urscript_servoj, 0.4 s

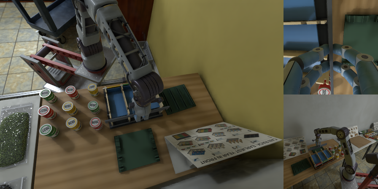R joints 35 21 89 0 69 19, 775 -320 976, 0 0 -100, 58 -81 0, 0, tips 18 -7 146, 18 8 146, -18 8 146, -18 -7 146. Torso joints 261. Base. Camera 791 -529 1561, -6 47 -88, 93 34 12
servoj([0.6102, 0.3737, 1.5583, -0.0002, 1.2105, 0.3360])
rq_move(255)
set_thumb([0.018, -0.007, 0.146])
set_index([0.018, 0.008, 0.146])
set_middle([-0.018, 0.008, 0.146])
set_ring([-0.018, -0.007, 0.146])
set_torso([0.261])
set_base([0.000, 0.000, 0.0000])

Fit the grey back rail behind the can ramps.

servoj([0.5772, 0.3555, 1.6466, 0.0057, 1.1464, 0.3602])
set_thumb([0.018, 0.018, 0.130])
set_index([0.018, -0.029, 0.120])
set_middle([-0.018, -0.028, 0.121])
set_ring([-0.018, 0.029, 0.120])
set_base([0.000, 0.000, -0.0003])
